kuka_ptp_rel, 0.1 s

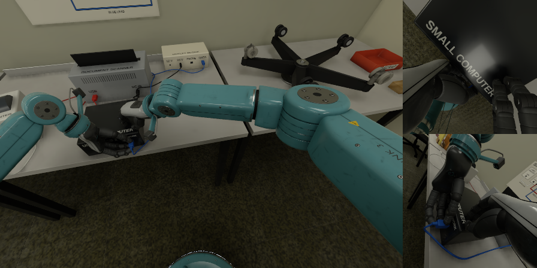R joints 92 -5 -94 70 66 -33 19, 537 212 81, 10 22 -97, 41 88 24, 19, tips 18 57 118, 21 89 125, 4 93 127. L joints 40 51 -25 108 78 -90 143, 496 232 58, 24 -85 -47, 22 -42 88, 5, tips 26 -53 120, 26 -75 126, 4 -72 124. Torso joints 198. Base. Head 0 52. Camera 189 -1 494, 62 0 -79, 0 -100 0

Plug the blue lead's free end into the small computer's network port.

R: PTP_REL {A1 0.02, A2 0.07, A3 0.01, A4 0.16, A5 -0.13, A6 -0.03, A7 0.15}
R: GRIP(34.5)
R: SET_thumb({thumb_x -0.1, thumb_y 1.9, thumb_z -0.7})
L: PTP_REL {A1 -0.36, A2 0.23, A3 0.15, A4 0.57, A5 0.05, A6 0.11, A7 0.29}
L: GRIP(0.0)
